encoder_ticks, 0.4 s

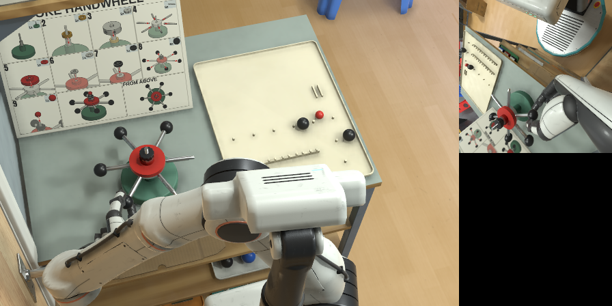R joints -71 21 122 -73 75 -92, 409 289 980, 95 -26 -17, -25 -32 -91, 12, tips 21 42 176, 22 88 178, 9 64 89, -15 61 79, -31 60 72. Torso joints 540. Base. Camera -352 344 2333, 51 -19 -84, -30 -95 3
1240,2284,3440,1220,2904,1004,12,21,42,176,22,88,178,9,64,89,-15,61,79,-31,60,72,540,0,0,2048

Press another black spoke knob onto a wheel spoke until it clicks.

1250,2277,3448,1216,2896,1003,0,21,52,174,23,79,176,9,64,89,-15,61,79,-31,60,72,540,0,0,2048
